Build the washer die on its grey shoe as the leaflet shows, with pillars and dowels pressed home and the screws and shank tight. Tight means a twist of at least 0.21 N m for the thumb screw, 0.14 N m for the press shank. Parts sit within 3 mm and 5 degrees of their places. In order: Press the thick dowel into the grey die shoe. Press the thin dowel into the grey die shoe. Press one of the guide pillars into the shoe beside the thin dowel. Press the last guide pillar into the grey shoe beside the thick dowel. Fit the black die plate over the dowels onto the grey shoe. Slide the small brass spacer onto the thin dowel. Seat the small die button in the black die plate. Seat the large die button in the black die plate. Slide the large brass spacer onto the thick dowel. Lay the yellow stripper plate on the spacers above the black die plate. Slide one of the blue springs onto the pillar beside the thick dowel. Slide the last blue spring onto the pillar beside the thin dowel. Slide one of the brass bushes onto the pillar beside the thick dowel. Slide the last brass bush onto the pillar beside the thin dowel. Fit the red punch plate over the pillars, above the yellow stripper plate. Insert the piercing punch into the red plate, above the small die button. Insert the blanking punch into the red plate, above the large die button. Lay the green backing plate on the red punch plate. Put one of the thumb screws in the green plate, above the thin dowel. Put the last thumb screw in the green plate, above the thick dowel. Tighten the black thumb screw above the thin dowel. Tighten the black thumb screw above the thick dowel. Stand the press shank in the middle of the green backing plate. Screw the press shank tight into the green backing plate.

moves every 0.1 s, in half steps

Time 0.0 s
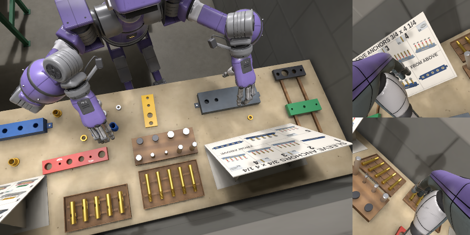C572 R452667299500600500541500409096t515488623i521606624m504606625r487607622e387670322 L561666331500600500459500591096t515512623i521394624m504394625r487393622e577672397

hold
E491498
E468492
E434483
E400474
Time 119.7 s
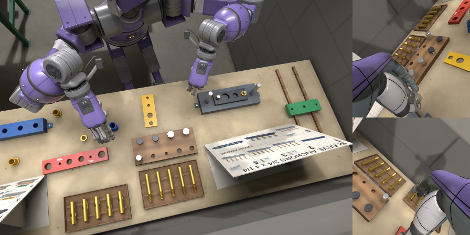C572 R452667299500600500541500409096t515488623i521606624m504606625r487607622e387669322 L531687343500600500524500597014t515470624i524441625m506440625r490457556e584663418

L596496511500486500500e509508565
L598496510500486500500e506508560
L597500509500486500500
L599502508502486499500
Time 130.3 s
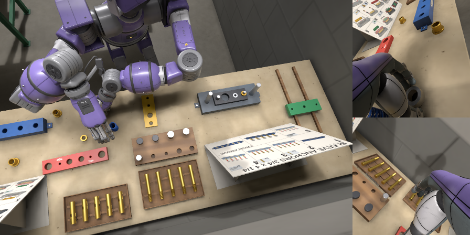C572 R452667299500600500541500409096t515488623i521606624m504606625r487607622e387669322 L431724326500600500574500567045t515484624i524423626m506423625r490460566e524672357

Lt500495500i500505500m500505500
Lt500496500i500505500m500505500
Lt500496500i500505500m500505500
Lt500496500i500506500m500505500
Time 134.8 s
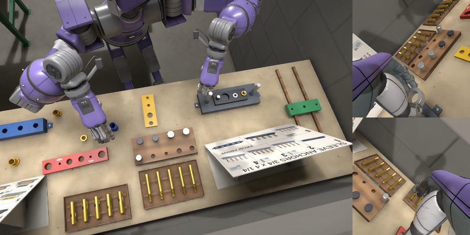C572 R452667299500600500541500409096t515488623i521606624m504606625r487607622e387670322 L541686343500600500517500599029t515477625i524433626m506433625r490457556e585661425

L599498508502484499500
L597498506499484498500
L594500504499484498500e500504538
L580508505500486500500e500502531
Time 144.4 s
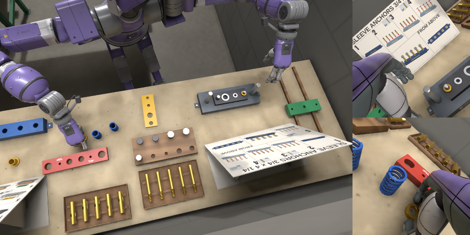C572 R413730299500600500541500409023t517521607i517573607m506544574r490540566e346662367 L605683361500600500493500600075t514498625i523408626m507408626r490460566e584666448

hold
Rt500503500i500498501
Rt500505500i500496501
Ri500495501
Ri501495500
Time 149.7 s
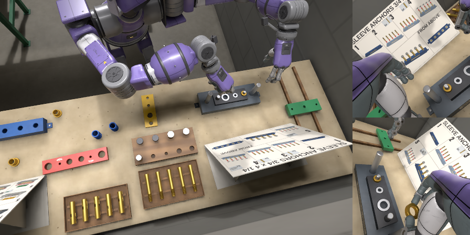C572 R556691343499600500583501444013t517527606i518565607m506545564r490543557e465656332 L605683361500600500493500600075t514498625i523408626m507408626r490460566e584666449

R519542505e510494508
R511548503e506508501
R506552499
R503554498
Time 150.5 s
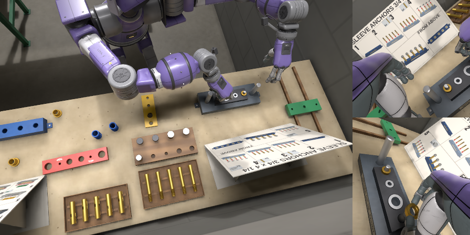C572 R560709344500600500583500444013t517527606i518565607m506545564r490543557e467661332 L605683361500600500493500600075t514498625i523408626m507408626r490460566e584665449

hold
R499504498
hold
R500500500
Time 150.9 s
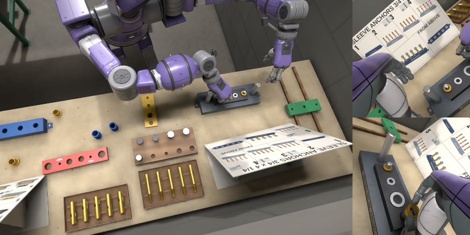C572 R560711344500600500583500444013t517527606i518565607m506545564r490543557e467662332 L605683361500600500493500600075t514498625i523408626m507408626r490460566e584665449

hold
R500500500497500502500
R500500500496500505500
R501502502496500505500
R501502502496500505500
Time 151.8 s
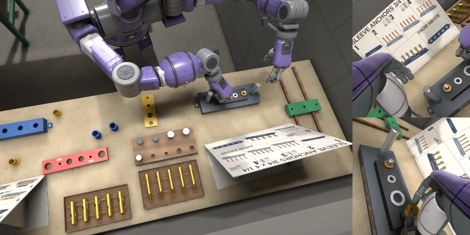C572 R560712343494600494583502444013t517527606i518565607m506545564r490543557e470661335 L605683361500600500493500600075t514498625i523408626m507408626r490460566e584665449

R500502500496500505500
R502500499495500503500
hold
hold
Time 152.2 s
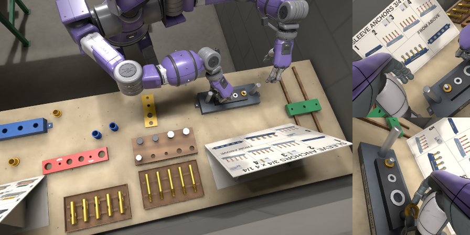C572 R560712343491599492583502444013t517527606i518565607m506545564r490543557e472660336 L605683361500600500493500600075t514498625i523408626m507408626r490460566e584665449

hold
R500504500
R500508500
R500510500
R501510502
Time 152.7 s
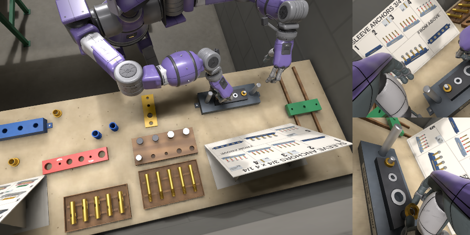C572 R560713343492599491583502444013t517527606i518565607m506545564r490543557e472661336 L605683361500600500493500600075t514498625i523408626m507408626r490460566e584665449

R501510502
R501512502
R500512500
R498512501
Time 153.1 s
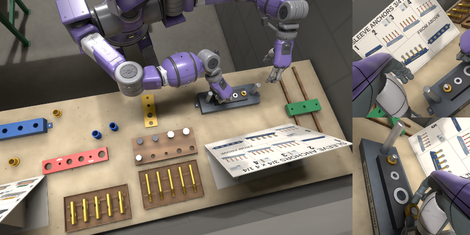C572 R560715343492599492583502444013t517527606i518565607m506545564r490543557e472662336 L605683361500600500493500600075t514498625i523408626m507408626r490460566e584665449

R498510501
R500510500e502516499
Re502516499
hold
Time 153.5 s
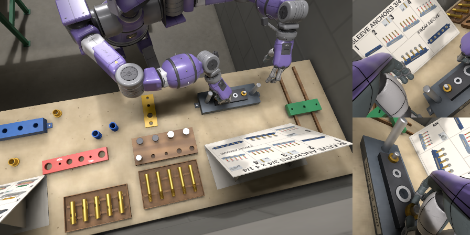C572 R560717343491599492583502444013t517527606i518565607m506545564r490543557e472665336 L605683361500600500493500600075t514498625i523408626m507408626r490460566e584666449

hold
hold
R500502500
R500504500
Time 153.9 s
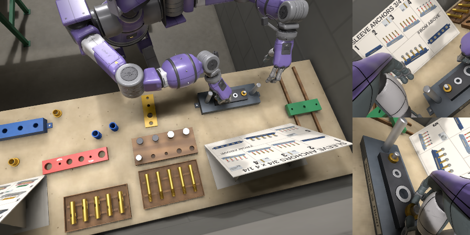C572 R560717343492599491583502444013t517527606i518565607m506545564r490543557e472665336 L605683361500600500493500600075t514498625i523408626m507408626r490460566e584666449

hold
hold
hold
Ri500498499
Rt500499500i500499500
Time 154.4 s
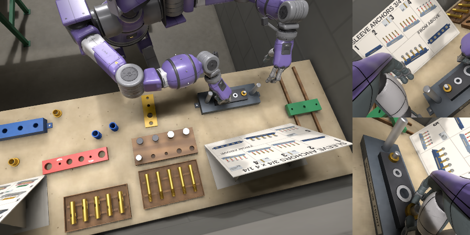C572 R560718343492599491583502444013t517527606i518565607m506545564r490543557e472665336 L605683361500600500493500600075t514498625i523408626m507408626r490460566e584666449

Ri500501500
Rt500498500i500502500
Rt500497500i500503500
Rt500498500i500503500m500499503r500499502
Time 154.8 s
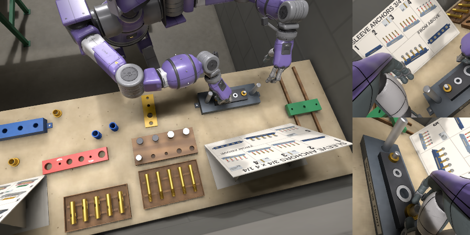C572 R560718343492599491583502444017t517524606i518568607m506545564r490542557e472665336 L605683361500600500493500600075t514498625i523408626m507408626r490460566e584666449

Ri499502500m500499506r500499505
Rm500499507r500498506
Rt500496500i499505500m500500506r500499505
Rm500500504r500499504
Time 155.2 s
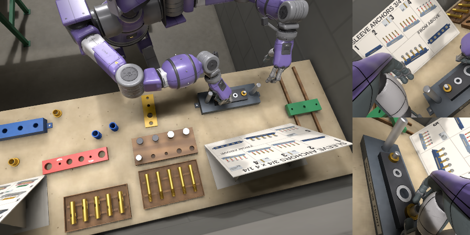C572 R560718343492599491583502444021t517522606i517572607m506543572r490540564e472665336 L605683361500600500493500600075t514498625i523408626m507408626r490460566e584666449

hold
Rm500500502
Rr500500501
Rm500501502
Rm500501502
hold
Rm500501502
hold
R500498500
R502488499
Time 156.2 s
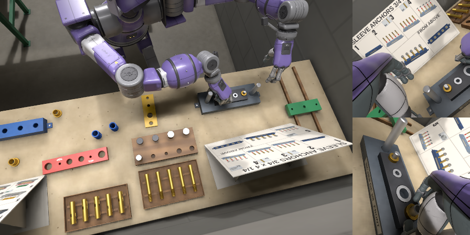C572 R560717344492599491583502444024t517520606i517574607m506544574r490540566e472665336 L605683361500600500493500600075t514498625i523408626m507408626r490460566e584666449

R502474499
R502458499
R500448500m500499499
R500442500502500499500
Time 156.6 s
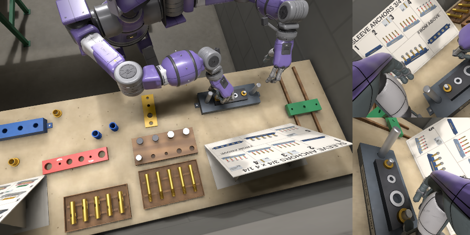C572 R560710343492599491583502444024t517520606i517574607m506544575r490540566e472661336 L605683361500600500493500600075t514498625i523408626m507408626r490460566e584666449

R499440503503500498500
R496432505507500493500
R489428505512500488500e471454487
R467440497512502488500e454456474
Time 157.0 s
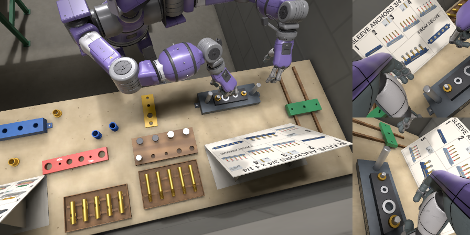C572 R560696344496600496583501444023t517520606i517574607m506543574r490540566e469654335 L605683361500600500493500600075t514498625i523408626m507408626r490460566e584666449

R445460487507504493500e440462467
R424480476503506498500e429474461
R412488472502508499500
R407494470501508502500
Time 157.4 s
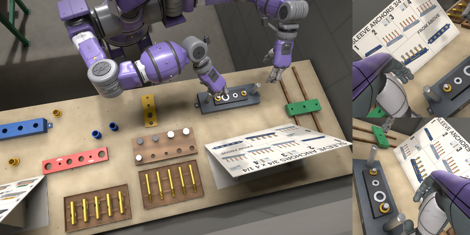C572 R546690340500600499581499441023t517520606i517574607m506543574r490540566e455648328 L605683361500600500493500600075t514498625i523408626m507408626r490460566e584666449

R410494471501508502500
R411492470501508502500
R412490472501508502500
R411490470501508502500
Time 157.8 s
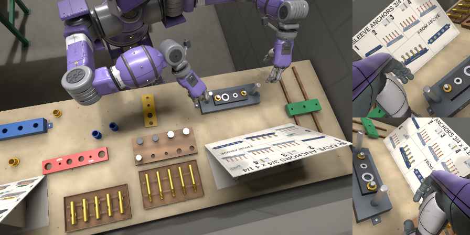C572 R530689335500600500578500437023t517520606i517574607m506543574r490540566e438647321 L605683361500600500493500600075t514498625i523408626m507408626r490460566e584666449

R411492470499508503500
R408494469498508501500
R412498472501508502500
R410500471501510502500
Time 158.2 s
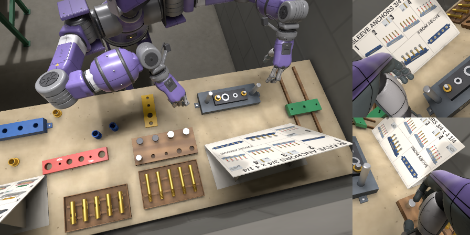C572 R509687329500600499573499432023t517520606i517574607m506543574r490540566e419648319 L605683361500600500493500600075t514498625i523408626m507408626r490460566e584666449

R411502470501510502500t499498500i499502500e410506506
R412502467501512502500
R412500467501512502500t499498500i499503500
R412500467500512500500i500502500
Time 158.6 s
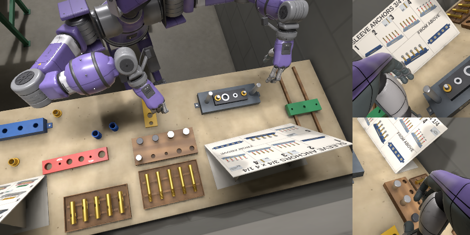C572 R490688322500600500568500426027t516518606i516576608m506543574r490540566e401650321 L605683361500600500493500600075t514498625i523408626m507408626r490460566e584666448

R412502467500512500500t500498501i500502500
R411504465501512502500
R411504465499512503500t500497501i500502501e417516537
R414506466499512503500t500498501e424516540
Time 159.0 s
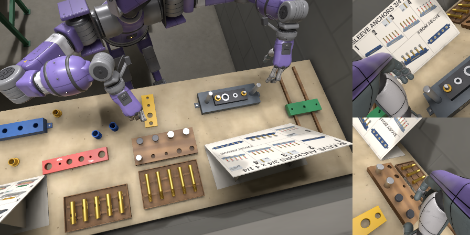C572 R472688315500600500561500421030t516516607i516578608m506543574r490540566e382655327 L605683361500600500493500600075t514498625i523408626m507408626r490460566e584666448

R415504468500512500500i499501501e427520545
R412504467500512500500t499498502i499502502e427524549
R409504467500512500500t499497504i499503504
R410504468501514502500
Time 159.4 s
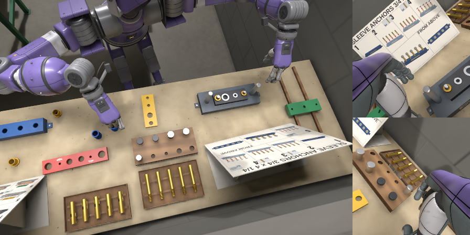C572 R454689308500600500554500416034t515513610i515581611m506543574r490540566e367660337 L605683361500600500493500600075t514498625i523408626m507408626r490460566e584666448

R411506470501514502500t500498503i500502503
R411506470500512500500t500499502i500501502
R411504470500512500500t500498503i500501503
R416504470498512501500i500501502
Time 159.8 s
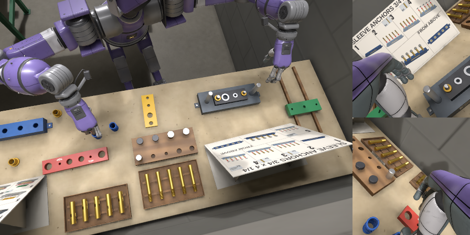C572 R438690303500600500547500412037t515511613i515583614m506543574r490540566e356665348 L605683361500600500493500600075t514498625i523408626m507408626r490460566e584666448

R431502472499510503500t500499502i500501502
R452502480501506502500
R468502487500504500500
R484502493
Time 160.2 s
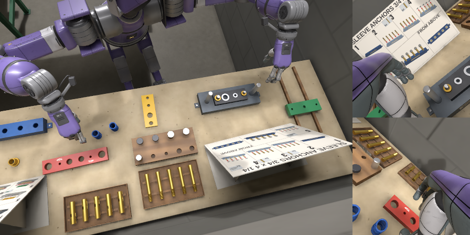C572 R424691298500600500542500409039t515509616i515584616m506543574r490540566e352668355 L605683361500600500493500600075t514498625i523408626m507408626r490460566e584666448

R494500499500502500500
hold
hold
R500500500 L489500497500496500500
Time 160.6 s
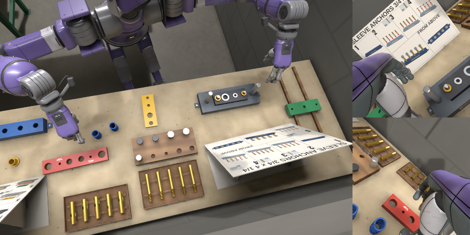C572 R423691298500600500541500409039t515509616i515584616m506543574r490540566e351668355 L605683361500600500493500600075t514498625i523408626m507408626r490460566e584666448

L474500495500490500500
L455500488500482500500
L440500483500476500500
L426500479500472500500
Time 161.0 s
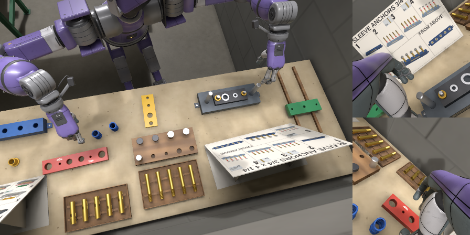C572 R423691298500600500541500409039t515509616i515584616m506543574r490540566e351668355 L597683359500600500481500598075t514498625i523408626m507408626r490460566e584666449

L417500480500468500500e503490489
L415500480500468500500e502486480
L412500479500466500500
L413500481500466500500
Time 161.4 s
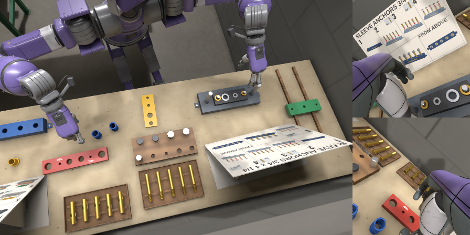C572 R423691298500600500541500409039t515509616i515584616m506543574r490540566e351667355 L580683355501600500459500591075t514498625i523408626m507408626r490460566e585664445

L413498481501466502500
L414500482501466502500
L415500484500466500500e497472422
L414502482500466500500
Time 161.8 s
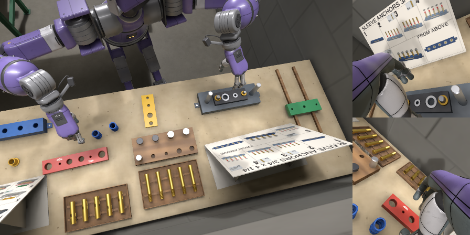C572 R423691298500600500541500409039t515509616i515584616m506543574r490540566e351667355 L562683351501600500438500579075t514498625i523408626m507408626r490460566e585660431

L415504480500466500500i500498500
L416510478501466502500t501495501i500500499m500503500r500500499e476460404
L415516480501466502500t501500500i500498500m500500499r500500501e465444409
L414520482500466500500t500496500i500501500m500502499r500500499e456436412
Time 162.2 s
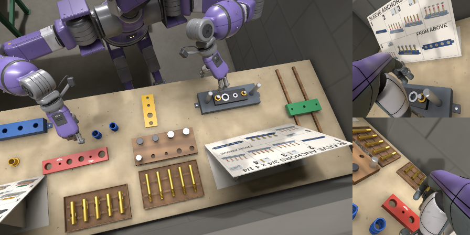C572 R423691298500600500541500409039t515509616i515584616m506543574r490540566e351667355 L545685347500600500421500562073t515496625i523407626m506409626r490460566e580651411

L414524482500466500500t500503499i501500500m500498500r500500501e443436411
L416526481500466500500e433436414
L415528480501466502500m500498500e424442415
L417526480498466501500t500502500e420454420
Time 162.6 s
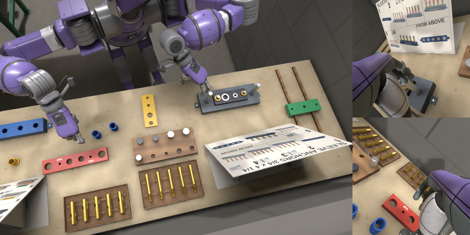C572 R423691298500600500541500409039t515509616i515584616m506543574r490540566e351667355 L527691343501600501409500541076t515498624i524407626m507408625r490460566e567639393

L416528481498466501500i499499500m500499500e411460423
L417530480500466500500t500501500e410476426
L415530477501466502500t500501500m500499500e406484431
L415532477501466502500e407498437
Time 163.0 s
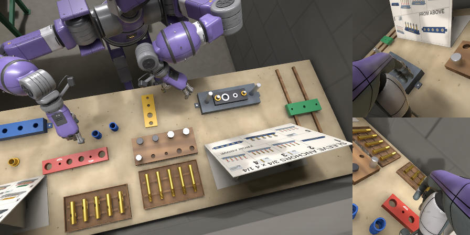C572 R423691298500600500541500409039t515509616i515584616m506543574r490540566e351667355 L512696340501600500402501520078t515500624i523406626m507407625r490460566e548633378

L418530477498468501500e409506443
L419530479498468501500e409508450
L422530480498468501500e419526451
L430536485500472500500e437554452
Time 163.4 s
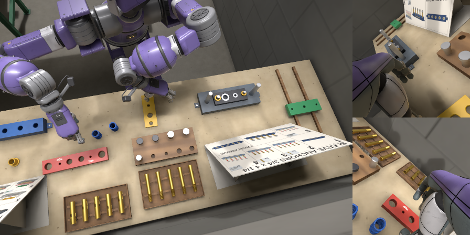C572 R423691298500600500541500409039t515509616i515584616m506543574r490540566e351667355 L493703335501600500400500494079t515500624i523406626m507406625r490460566e529635367

L443542488501480502500e454562460
L464550491498488501500e470550474
L477556493498494501500e482550478
L486556497e488540484
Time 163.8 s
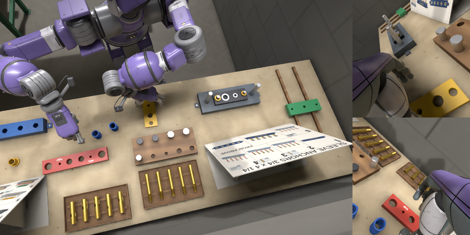C572 R423691298500600500541500409039t515509616i515584616m506543574r490540566e351667355 L485711333500600500401500483079t515500624i523406626m507406625r490460566e522647360

L491552496e485522491
L496544498e483506496
L499536498e486494499
L500530500e490496499
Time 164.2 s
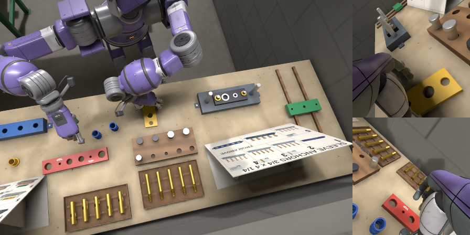C572 R423691298500600500541500409039t515509616i515584616m506543574r490540566e351668355 L483722332500600500401500483079t515500624i523406626m507406625r490460566e519649359

L502524499e492500498
hold
hold
hold
hold
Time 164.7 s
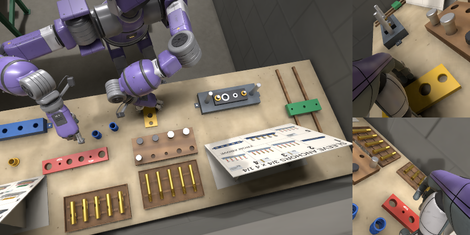C572 R423691298500600500541500409039t515509616i515584616m506543574r490540566e351667355 L483726332500600500401500483079t515500624i523406626m507406625r490460566e518649358

Lt500495500i500504500m500505500
hold
Lt500495500i500504500m500505500
L500502500t500495500i500504500m500505500
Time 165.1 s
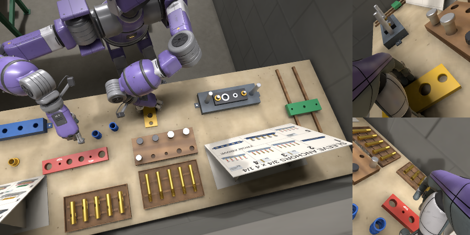C572 R423691298500600500541500409039t515509616i515584616m506543574r490540566e351667355 L483725332500600500401500483069t515495624i523411626m506412625r490460566e518649358

Lt500495500i500504500m500505500
Lt500495500i500504500m500505500
Lt500496500i500504500m500505500
Lt500496500i500504500m500505500
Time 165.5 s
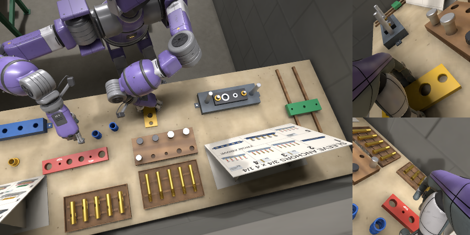C572 R423691298500600500541500409039t515509616i515584616m506543574r490540566e351667355 L483726332500600500401500483059t515490624i523415626m506416625r490460566e518649358

Lt500496500i500504500m500505500
Lt500496500i501505500m500505500
Lt500501500i501504500m500505500
Lt500499500i500500499m500501500
Lt500492499i499503499m500503499r500500498
Lt501484498i499506499m500506499r500500497
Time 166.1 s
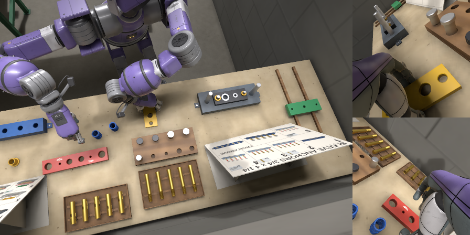C572 R423691298500600500541500409039t515509616i515584616m506543574r490540566e351667355 L483726332500600500401500483054t515488624i524419625m507419625r490460566e518649358

L500500500t501480497i499509499m500509498r500500497
L501496502t501482498r500500497
L501488502t501481497i499511499m499511498r500500497
L501478502r500500497e507494503
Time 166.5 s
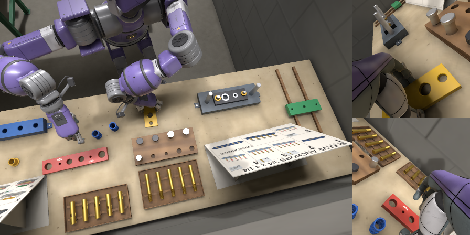C572 R423691298500600500541500409039t515509616i515584616m506543574r490540566e351667355 L483725332500600500401500483051t515486624i523420625m507420625r490460562e518649358

L500472500r500500497e511498503
L501472502e510502501
L503470501i500510499m500510498r500499497e510502501
L503476501
